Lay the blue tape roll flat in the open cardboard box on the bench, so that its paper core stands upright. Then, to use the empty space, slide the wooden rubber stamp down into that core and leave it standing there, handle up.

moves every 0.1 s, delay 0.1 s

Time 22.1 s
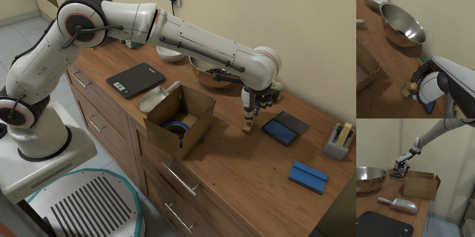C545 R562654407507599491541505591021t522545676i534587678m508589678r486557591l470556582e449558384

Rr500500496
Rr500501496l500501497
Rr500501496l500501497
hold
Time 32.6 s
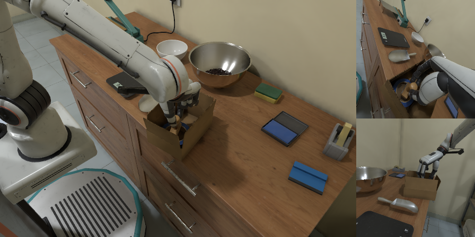C545 R496645394506600502518497598020t522545676i534586678m509587677r486561579l469560572e403533382

R499513500
R499512500
R499510500
R500505500
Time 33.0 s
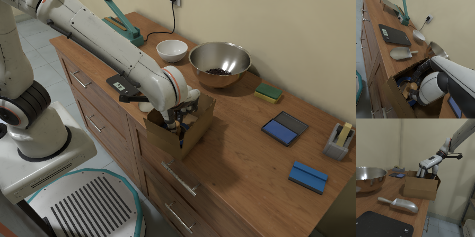C545 R496651394506600502518497598020t522545676i534586678m509587677r486561579l469560572e406534381

Rt502516495
hold
hold
Rt500508498i499496499m500497499
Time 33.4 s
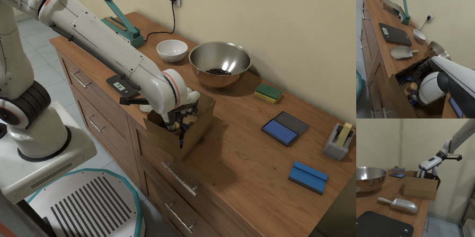C545 R496652394506600502518497598020t522545676i534586678m509586677r486561579l469560572e407534381

Rt499500500i500499500m500499500
Rt500499500i500501500m500501500
Rt500499500i500502500m500502500
Rt500499500i500503500m500503500
